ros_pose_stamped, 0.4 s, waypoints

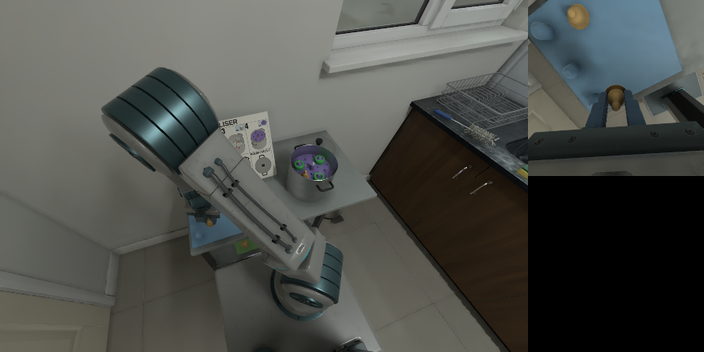R 365 216 92, 0 0 -100, -41 -91 -1, 23. Base. Head -18 52. Camera -6 127 781, 58 -19 -79, -31 -95 0
pose: {position: {x: 0.3647, y: 0.2159, z: 0.0916}, orientation: {x: -0.977, y: 0.212, z: -0.001, w: 0.002}}
gripper: {position: 0.0231}
base: {forward: 0.0000, left: 0.0000, turn_left: 0.000}
head: {pan: -0.316, tilt: 0.915}

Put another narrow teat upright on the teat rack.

pose: {position: {x: 0.4185, y: 0.0890, z: 0.1534}, orientation: {x: -0.975, y: 0.222, z: -0.001, w: 0.001}}
gripper: {position: 0.0111}
head: {pan: -0.317, tilt: 0.915}
